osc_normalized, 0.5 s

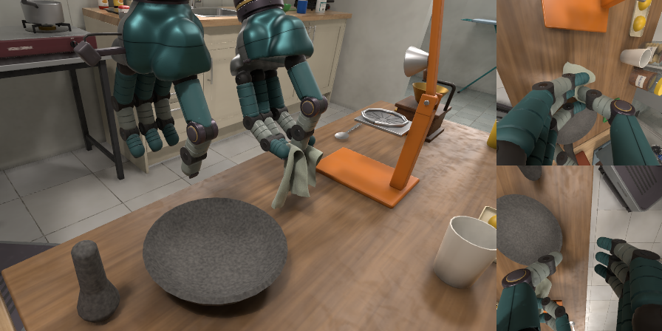R 749 -72 129, 0 1 -100, -71 70 1, 78, tips 0 -55 232, 37 52 235, 0 51 234, -37 52 235. L 970 -27 133, 32 -33 -89, 62 -63 46, 0, tips 0 11 228, 37 9 228, 0 -16 238, -37 5 228. Camera 863 -561 399, 4 86 -52, 100 -1 7

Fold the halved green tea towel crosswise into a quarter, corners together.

[0.000, 0.000, 0.000, 0.000, 0.000, 0.000, 0.22, 0.000, 0.000, 0.000, 0.000, 0.000, 0.000, 0.000, 0.000, 0.000, 0.000, 0.000, 0.000, -0.066, 0.069, -0.149, 0.000, 0.000, 0.000, 1.00, 0.000, 0.000, 0.000, 0.000, 0.000, 0.000, 0.000, 0.000, 0.000, 0.000, 0.000, 0.000]
